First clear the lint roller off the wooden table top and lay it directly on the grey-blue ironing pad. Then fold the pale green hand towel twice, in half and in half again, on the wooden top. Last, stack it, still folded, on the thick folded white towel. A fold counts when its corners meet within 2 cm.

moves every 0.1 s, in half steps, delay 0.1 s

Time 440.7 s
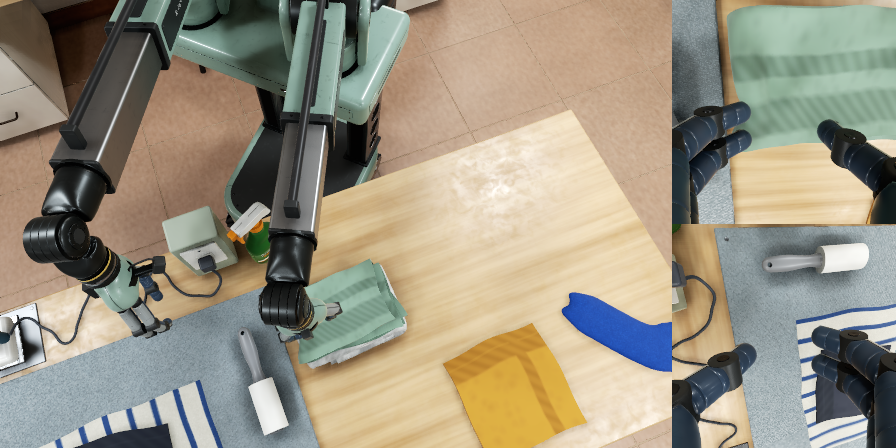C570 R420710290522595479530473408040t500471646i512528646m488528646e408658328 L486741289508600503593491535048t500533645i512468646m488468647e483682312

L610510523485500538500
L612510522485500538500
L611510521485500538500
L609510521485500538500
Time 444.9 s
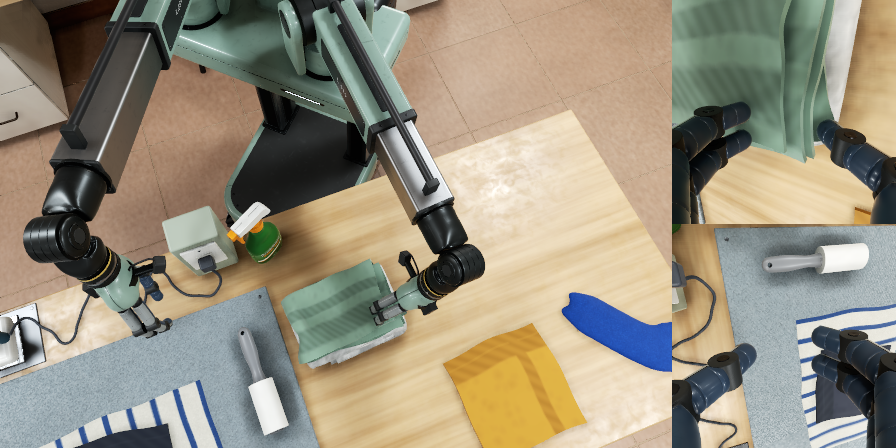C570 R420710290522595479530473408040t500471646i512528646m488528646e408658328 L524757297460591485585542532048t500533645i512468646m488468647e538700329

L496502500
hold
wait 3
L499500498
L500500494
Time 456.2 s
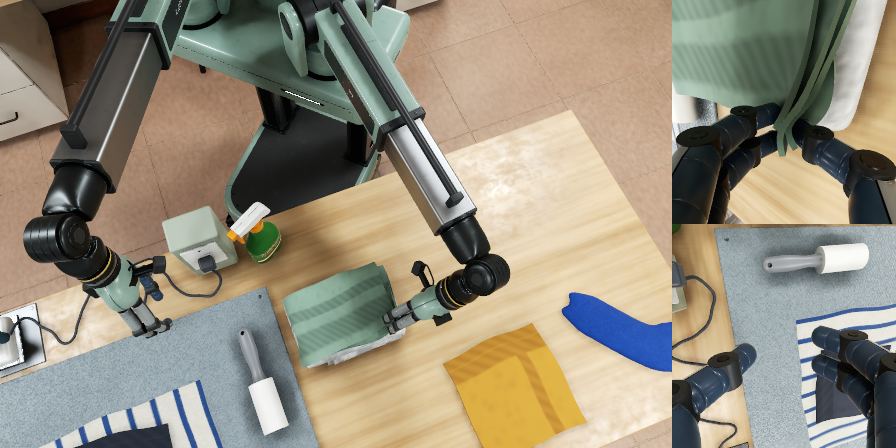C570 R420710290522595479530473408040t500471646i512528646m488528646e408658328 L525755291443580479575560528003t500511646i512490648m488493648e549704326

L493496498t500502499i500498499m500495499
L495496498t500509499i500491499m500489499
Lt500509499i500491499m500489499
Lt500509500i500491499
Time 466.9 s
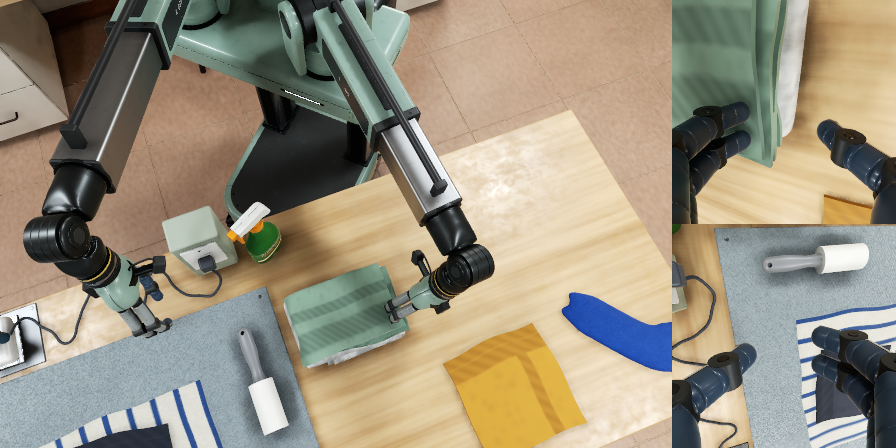C570 R420710290522595479530473408040t500471646i512528646m488528646e408658328 L533759298468594488588534533048t500533645i512468647m488468646e542700329

L501482497
L502474499
L507464502496500506500
L515462500493500514500
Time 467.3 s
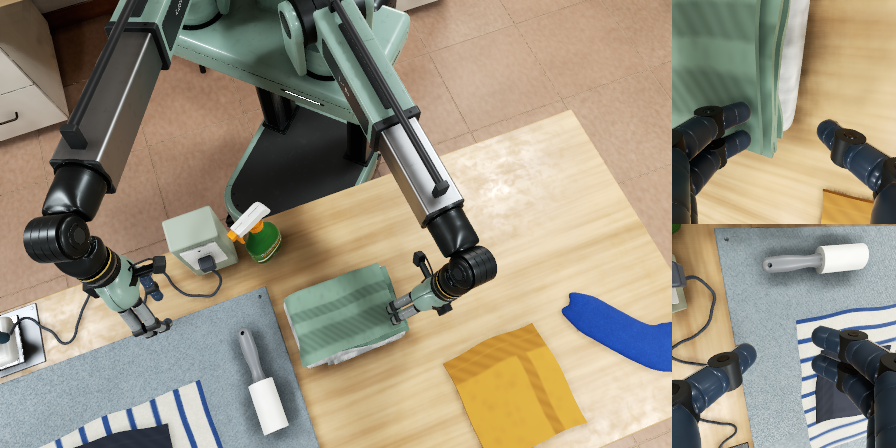C570 R421710290522595479530473408040t500471646i512528646m488528646e408658328 L533757298468594488588534533048t500533645i512468647m488468646e542698328

L531464503490500523500
L545468504489500528500
L554476507488500530500
L552482507489500528500
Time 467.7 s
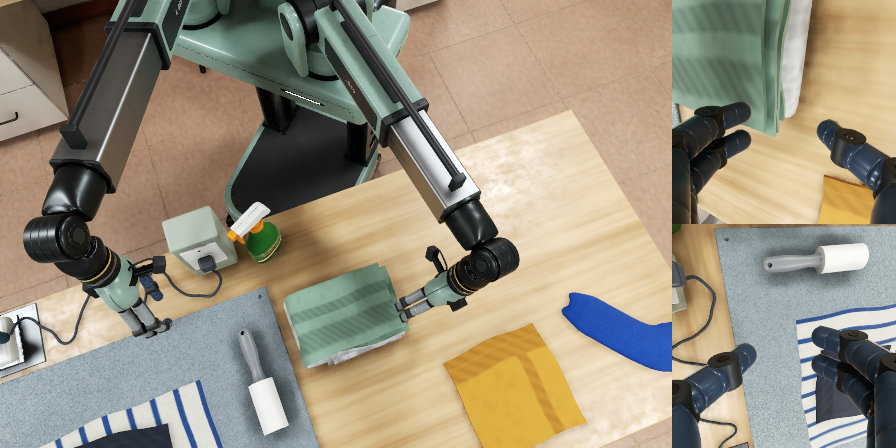C570 R420710290522595479530473408040t500471646i512528646m488528646e408658328 L538751298458589484584545532048t500533645i512468647m488468646e551696330

L541490505492500523500
L527496502494500517500
L513498501
hold
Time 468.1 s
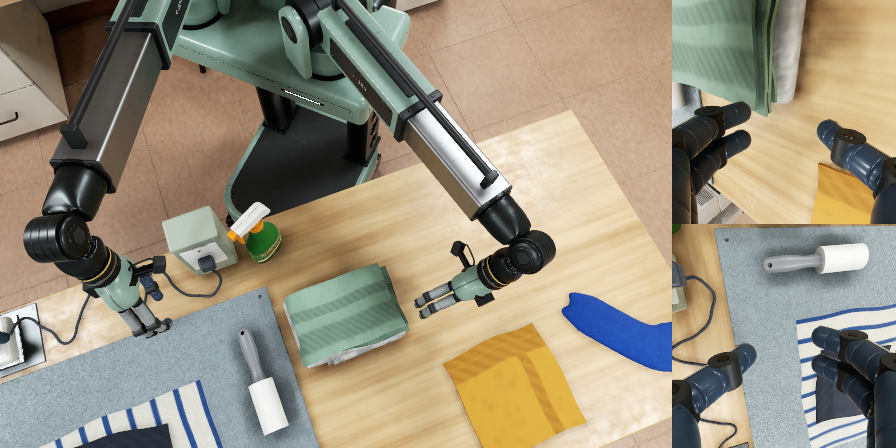C570 R421710290522595479530473408040t500471646i512528646m488528646e408658328 L545749298446581479576558529048t500533645i512468647m488468646e564698332

hold
hold
L499498496503496501500
L497496493508490503500
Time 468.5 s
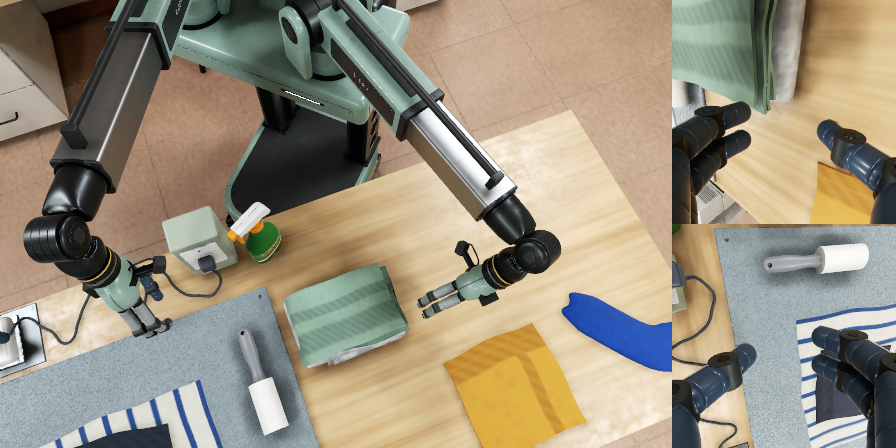C570 R421710290522595479530473408040t500471646i512528646m488528646e408658328 L546749298444580479575560529048t500533645i512468647m488468646e565699332

L495494487516482507500
L493492483519476510500
L494492479524470512500
L494492479525466514500
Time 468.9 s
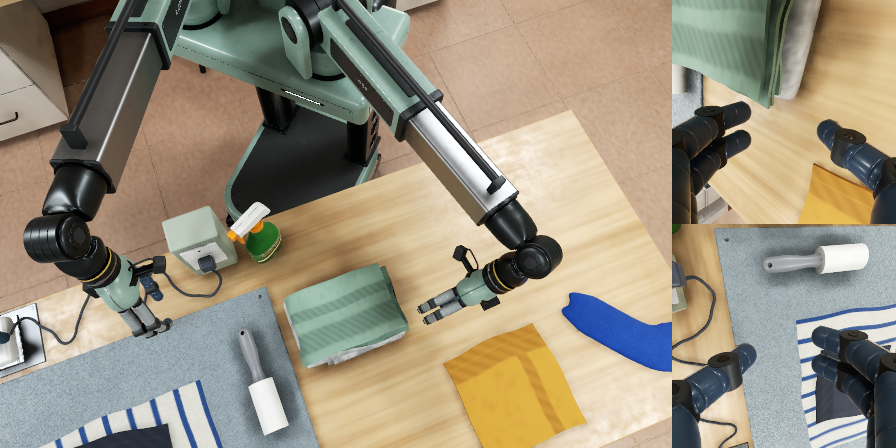C570 R421710290522595479530473408040t500471646i512528646m488528646e408658328 L545748296443579480569560541048t500533645i512468647m488468646e566699330

L493492477527464515500
L493492477527464515500
L493492477527464513500
L493490477527466513500
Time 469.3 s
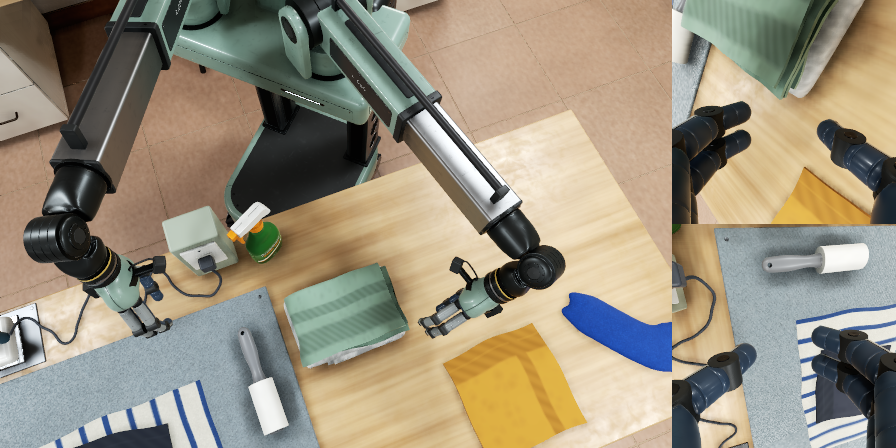C570 R421710290522595479530473408040t500471646i512528646m488528646e408658328 L544747292440578480552556564048t500533645i512468647m488468646e567699325

L493490477527466513500
L493490477527466515500
L491492478527464515500
L491492478527464515500
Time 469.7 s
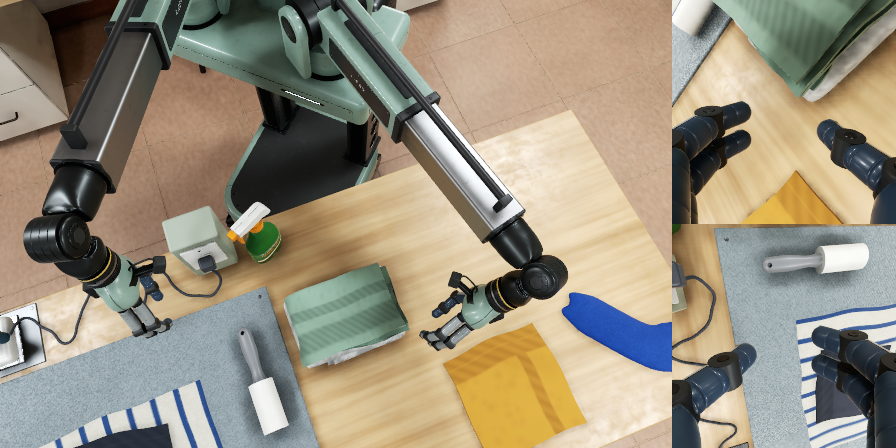C570 R421710290522595479530473408040t500471646i512528646m488528646e408658328 L543746288438576480533548581048t500533645i512468647m488468646e567698321

L490492476527464513500
L493490477527464513500
L493490477529464512500
L493490477529464514500
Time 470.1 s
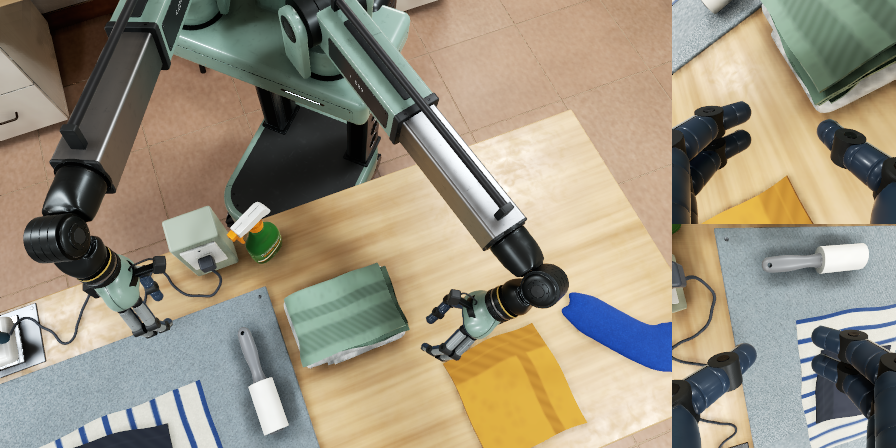C570 R421710290522595479530473408040t500471646i512528646m488528646e408658328 L542745284436574479511535593048t500533645i512468647m488468646e567699318

L493492477527466515500
L493492477527466513500
L493492477527466513500
L491492478527464513500
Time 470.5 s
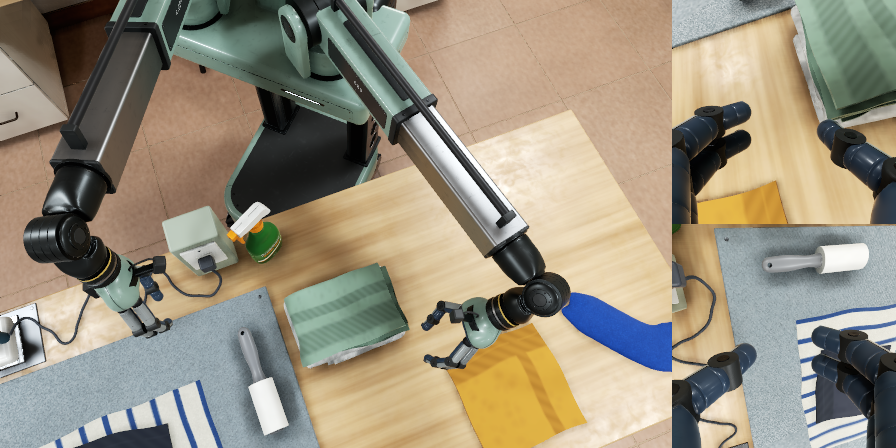C570 R421710290522595479530473408040t500471646i512528646m488528646e408658328 L541744280435572478488519597048t500533645i512468647m488468646e568698315

L487494477527464515500
L482496477527464515500
L474502478529466514500
L468506478529468514500
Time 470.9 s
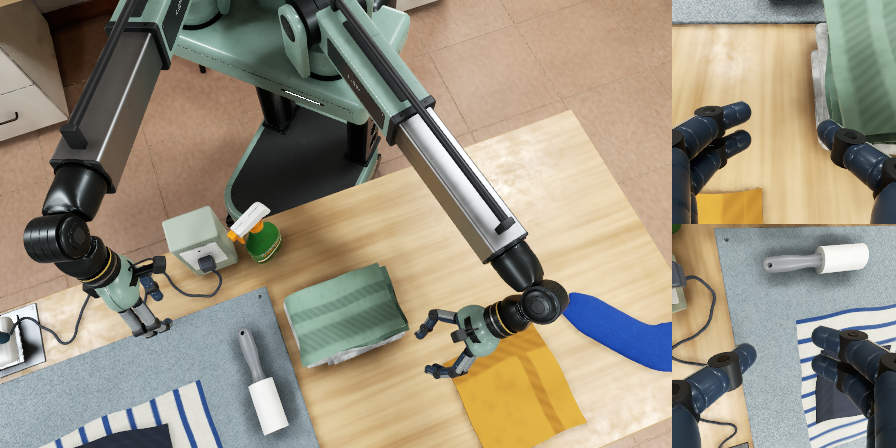C570 R421710290522595479530473408040t500471646i512528646m488528646e408658328 L539743275433571476467501594048t500533645i512468647m488468646e567699312

L462510480530470516500
L458512480530470516500
L453514480532470515500
L451516480532470515500
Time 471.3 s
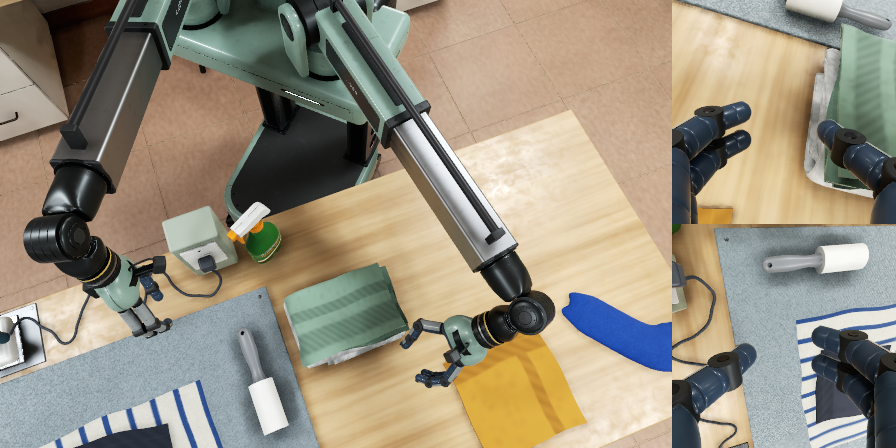C570 R421710290522595479530473408040t500471646i512528646m488528646e408658328 L533745272431569476451481585048t500533645i512468647m488468646e563701309

L451516480533470517500
L451516480533470517500
L451516480533470517500
L451516480532470515500
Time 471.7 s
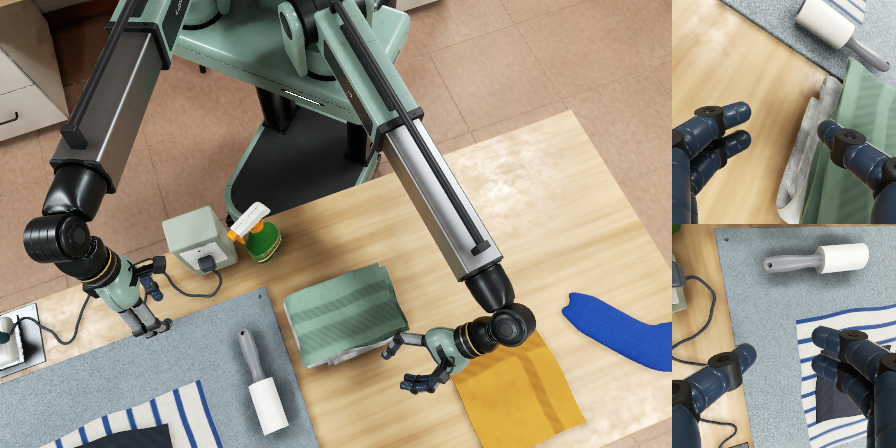C570 R421710290522595479530473408040t500471646i512528646m488528646e408658328 L525748268429566477440460569048t500533645i512468647m488468646e557705305

L451516480532470515500
L451516480530470516500
L451516480530470516500
L451516480532470515500
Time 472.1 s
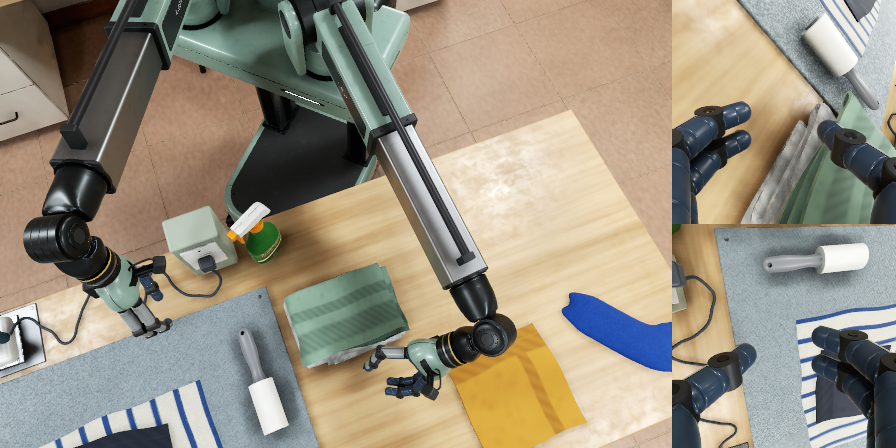C570 R420710290522595479530473408040t500471646i512528646m488528646e408658328 L516752264427564477434443549048t500533645i512468647m488468646e552709302

L451516480533470517500
L451516480533470517500
L451516480533470517500
L453516480532470515500
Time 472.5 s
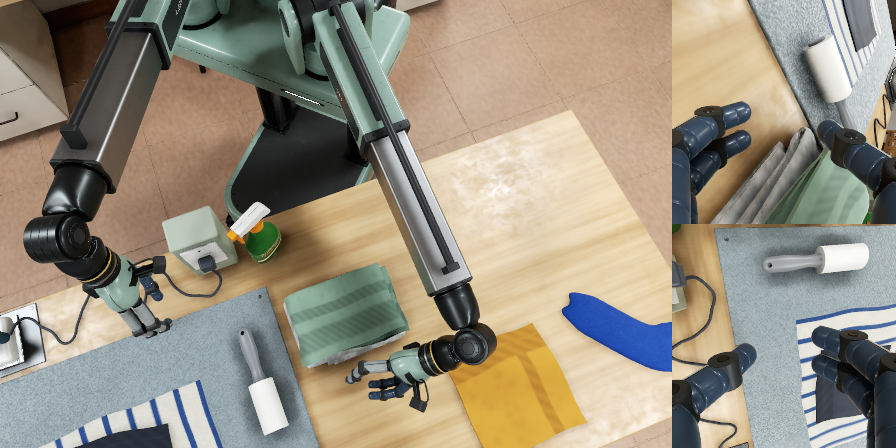C570 R420710290522595479530473408040t500471646i512528646m488528646e408658328 L508755261425561476434429524048t500533645i512468647m488468646e546713299

L451514480530470516500
L452516482530470516500
L455514483529472514500
L457514485527474513500
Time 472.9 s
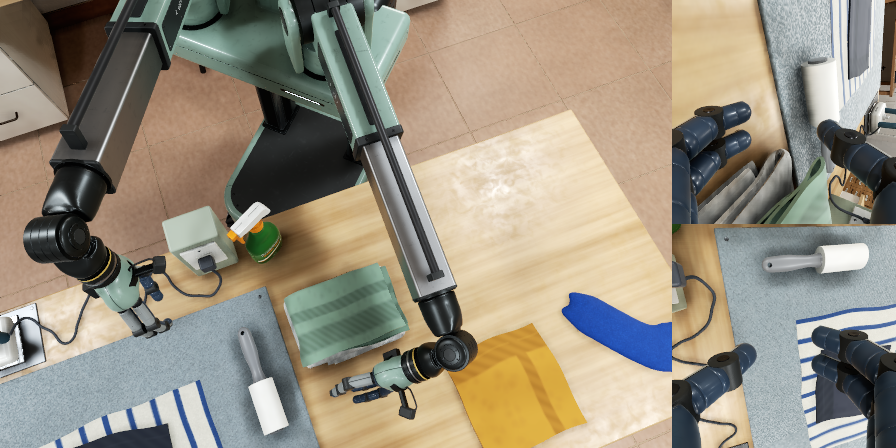C570 R420710290522595479530473408040t500471646i512528646m488528646e408658328 L500758257424559473439420499048t500533645i512468647m488468646e540717297

L467510487521478511500
L475506491516484509500
L485502495
hold
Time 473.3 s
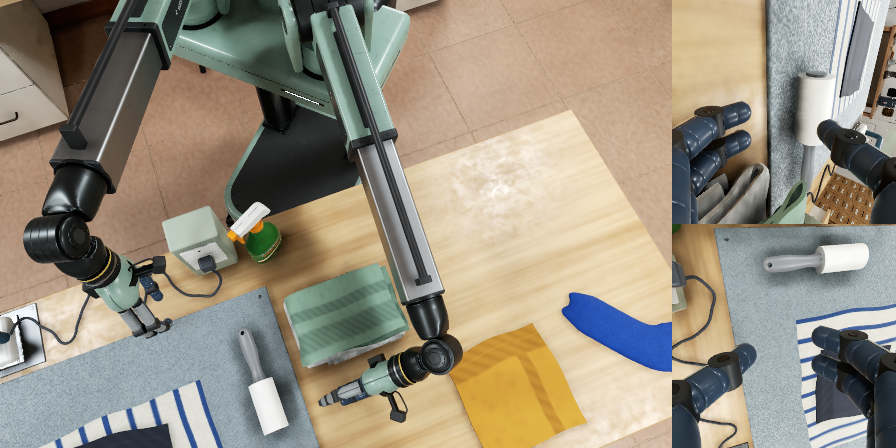C570 R420710290522595479530473408040t500471646i512528646m488528646e408658328 L495760255423557472446418481048t500533645i512468647m488468646e535720296

hold
hold
L484490508502498495500
L468482517506498487500
L449472524507500480500
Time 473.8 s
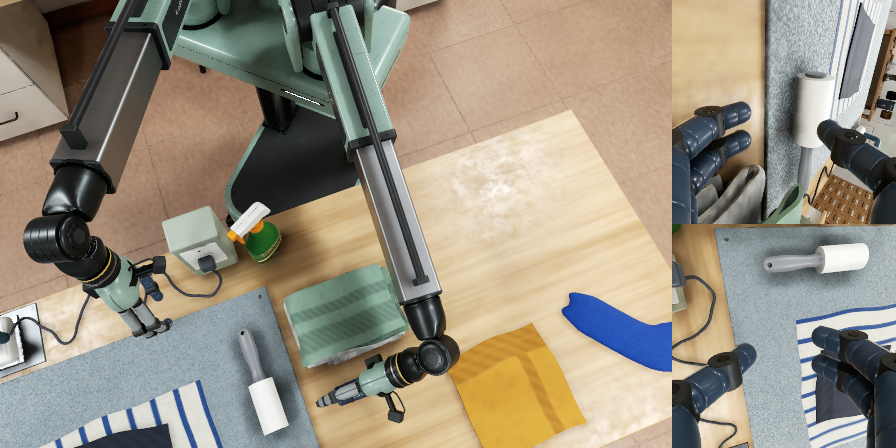C570 R421710290522595479530473408040t500471646i512528646m488528646e408658328 L493759255424558472445419479048t500533645i512468647m488468646e533720296

L441466530509500475500
L437466531509500475500
L443468531508500477500
L458478529506500483500
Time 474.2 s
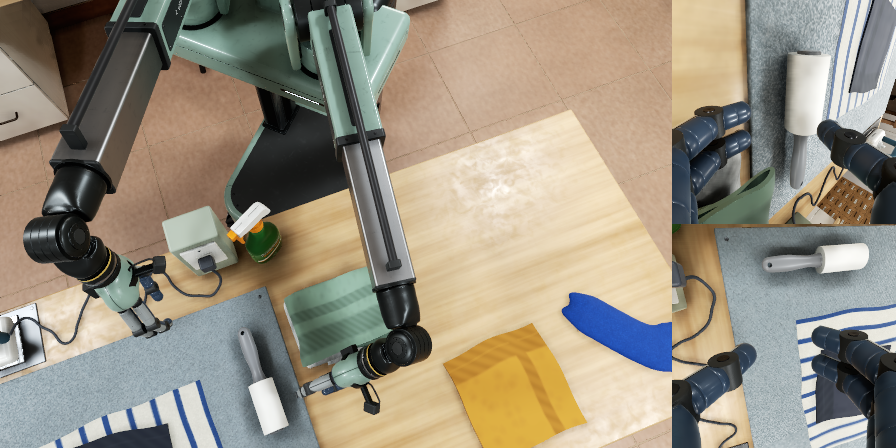C570 R420710290522595479530473408040t500471646i512528646m488528646e408658328 L484755260433570475435428475048t500533645i512468647m488468646e521710300

L473486525
L484492524
L492496523
L494496522
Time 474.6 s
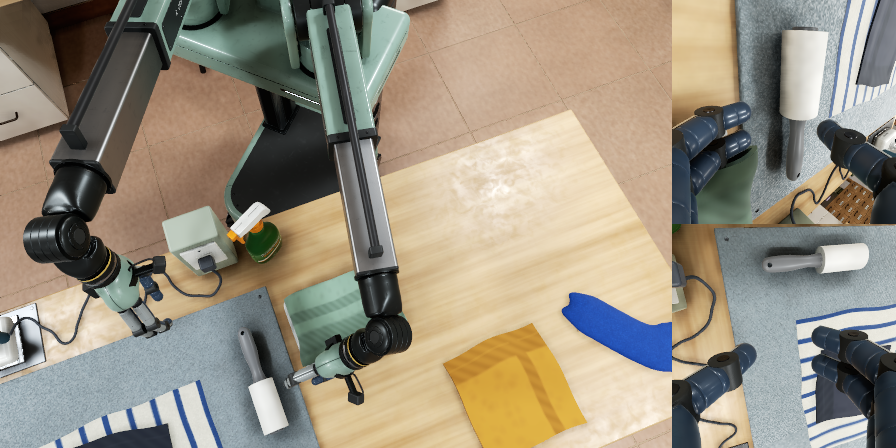C570 R420710290522595479530473408040t500471646i512528646m488528646e408658328 L479753264437574476431433474048t500533645i512468647m488468646e514705303

L494498524
L494498524
L494498522
L495498515
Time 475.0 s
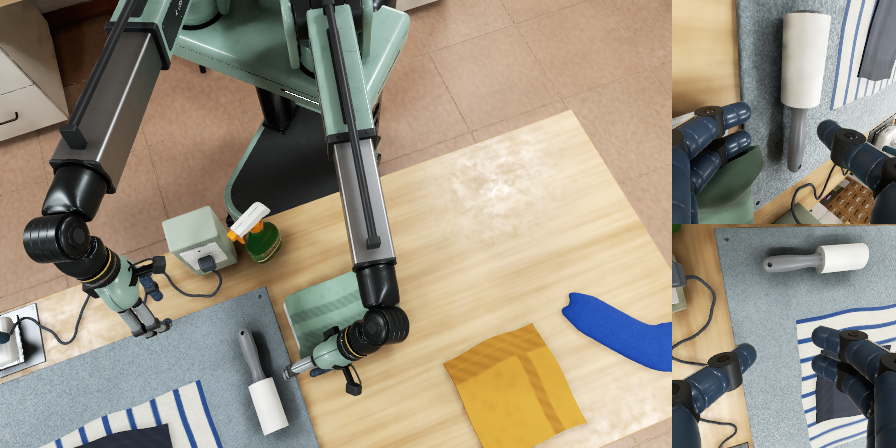C570 R420710290522595479529473408040t500471646i512528646m488528646e408658328 L478753268437574476431433474048t500533645i512468647m488468646e513705307

hold
hold
hold
L503490490
L505480481502500499500
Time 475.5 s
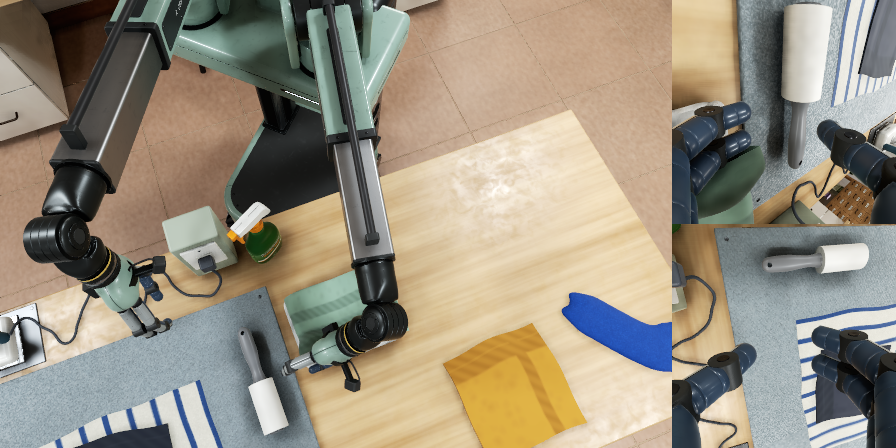C570 R420710290522595479530473408040t500471646i512528646m488528646e408658328 L478753269437574476431433474048t500533645i512468647m488468646e512705309

L504462483502500495500
L499448496504500488500
L487440527507500480500
L475444557509500475500
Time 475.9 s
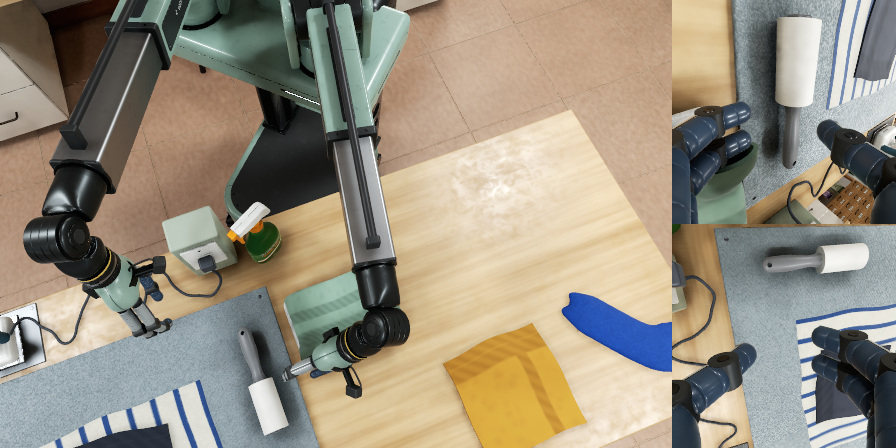C570 R420710290522595479530473408040t500471646i512528646m488528646e408658328 L479748267439576477429435473048t500533645i512468647m488468646e512700306

L467462584509500475500
L462482599509500475500
L462498601508500477500
L463506592509500479500
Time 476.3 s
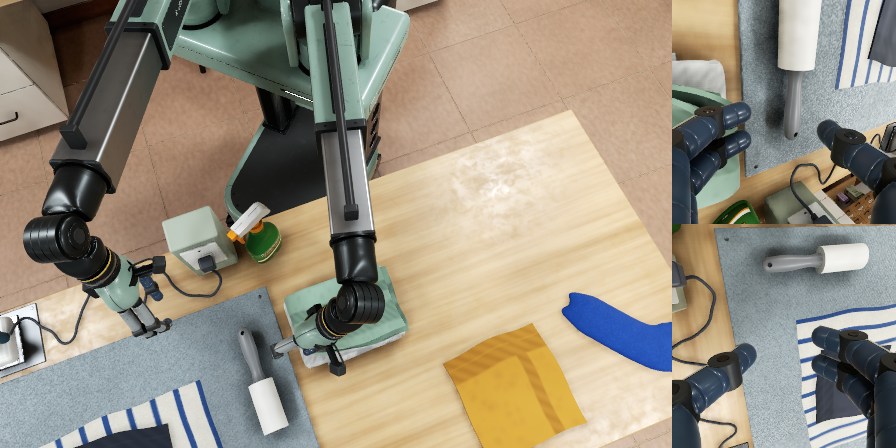C570 R420710290522595479530473408040t500471646i512528646m488528646e408658328 L474741279451585481420448470048t500533645i512468647m488468646e502690315

L472518571507502484500
L480528549505502490500
L489538528
L494538513
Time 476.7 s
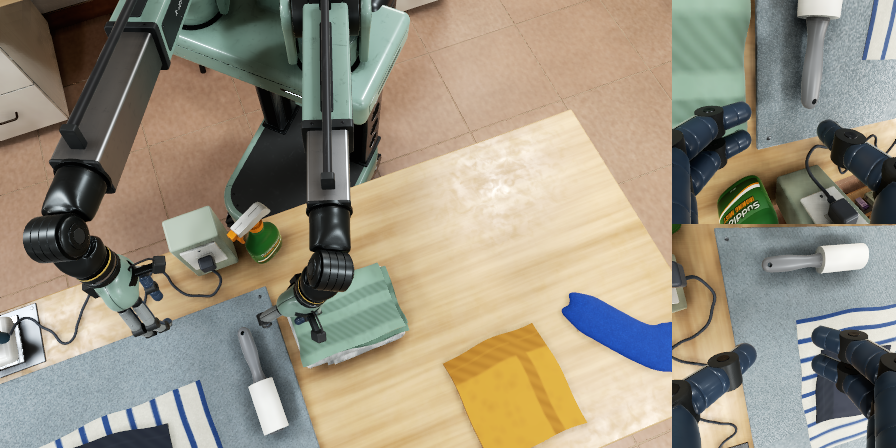C570 R420710290522595479530473408040t500471646i512528646m488528646e408658328 L470744292460590485415457468048t500533645i512468647m488468646e494690327

L498526505
hold
hold
hold
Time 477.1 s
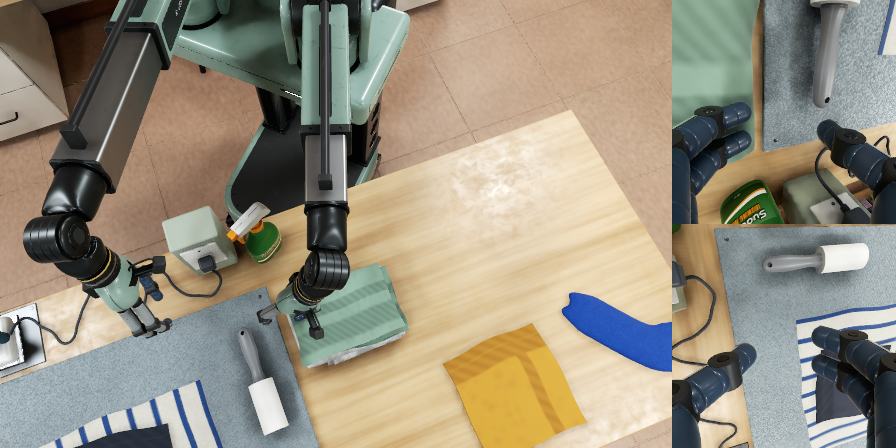C570 R420710290522595479530473408040t500471646i512528646m488528646e408658328 L469749294461591485415458468048t500533645i512468647m488468646e493694328

L500506500
L499514503
L499518503
L498514505
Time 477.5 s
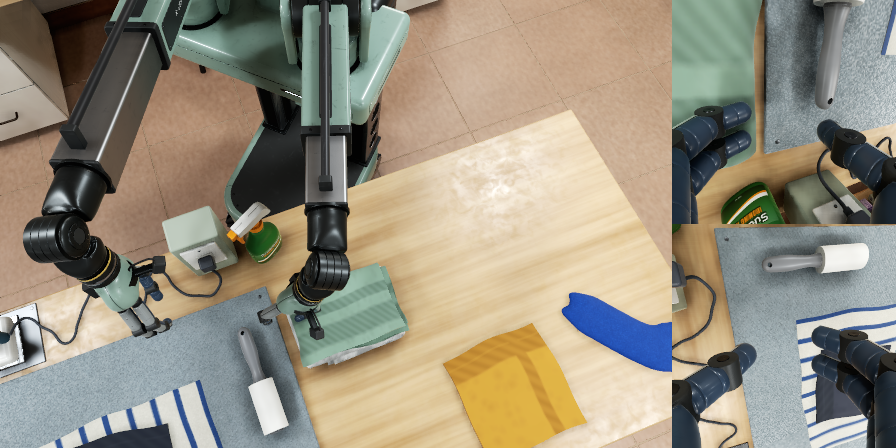C570 R420710290522595479530473408040t500471646i512528646m488528646e408658328 L469751294460591486415458468048t500533645i512468647m488468646e493695328

L495508509
L494504513
L494502517i500499500
L493500520
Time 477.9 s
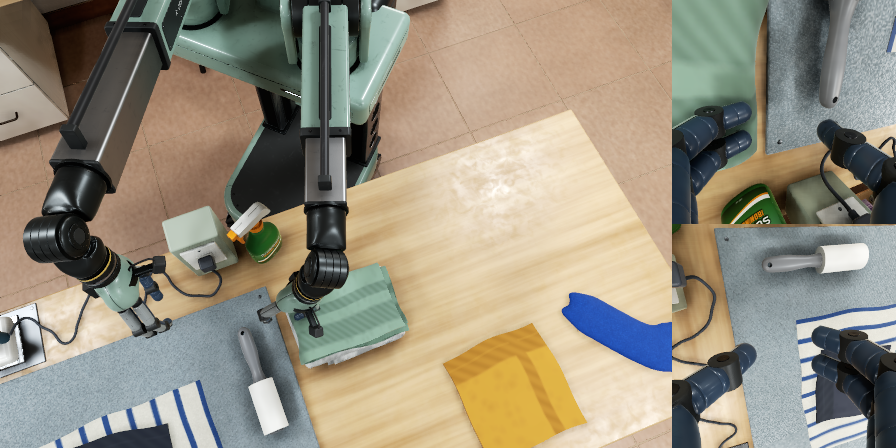C570 R420710290522595479530473408040t500471646i512528646m488528646e408658328 L469753295461591485415458468048t500533645i512468647m488468646e493697329

L493500520
L493498520
L494498517
L494498513
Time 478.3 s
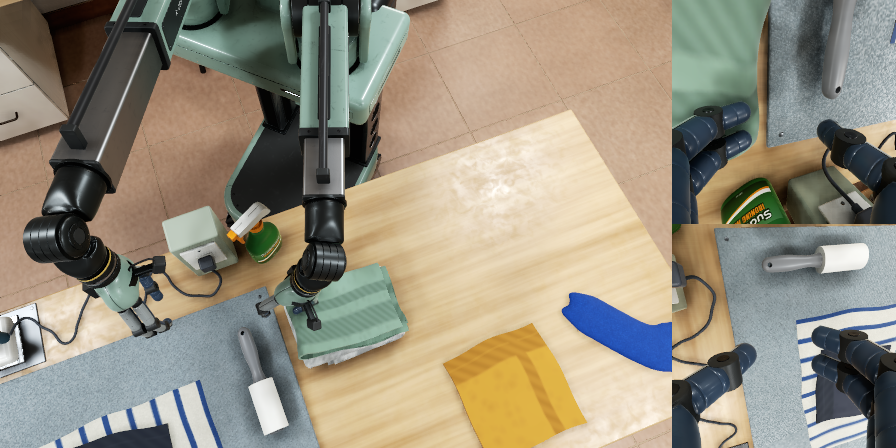C570 R420710290522595479530473408040t500471646i512528646m488528646e408658328 L468753299461591485415458468048t500533645i512468647m488468646e492697332

L497498508
Lm500500501
hold
hold
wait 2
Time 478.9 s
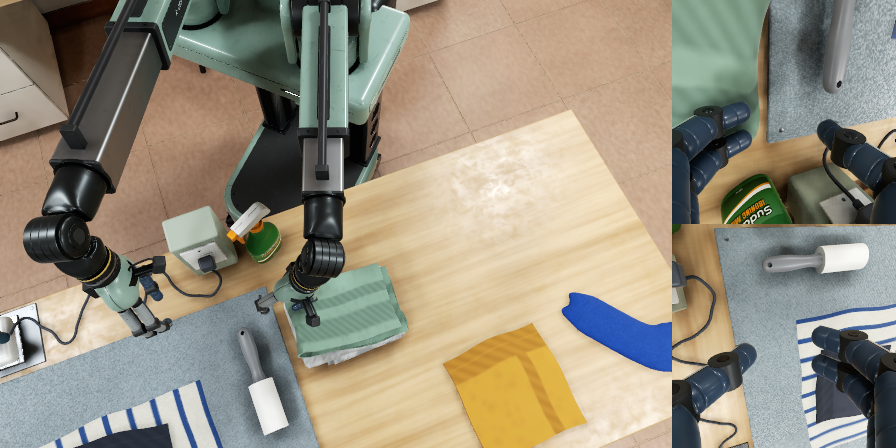C570 R420710290522595479530473408040t500471646i512528646m488528646e408658328 L467753300461591485415458468048t500533645i512468647m488468647e491697334

Lm500499500
L499492503
L499478503m500499499
L501462502
L504450500
L518448502
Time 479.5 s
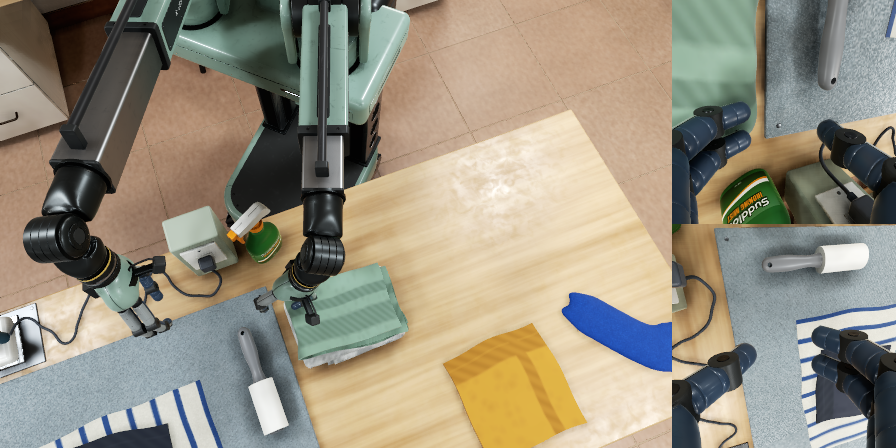C570 R420710290522595479530473408040t500471646i512528646m488528646e408658328 L467749300461591485415458468048t500533645i512468647m488468646e491694334

L540456504
L567466506m500501500
L590476510
L601480510
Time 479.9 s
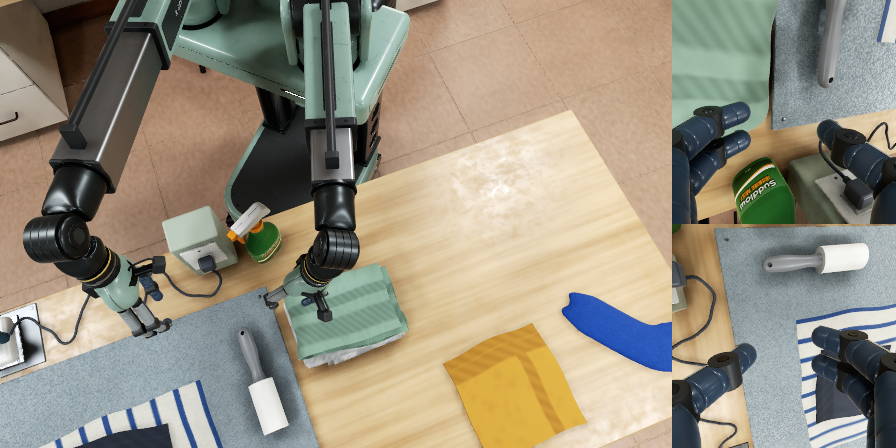C570 R420710290522595479530473408040t500471646i512528646m488528646e408658328 L475742300460591485415458468048t500533645i512468647m488468646e496688335

L601484512
L588486510
L568490508
L545492504
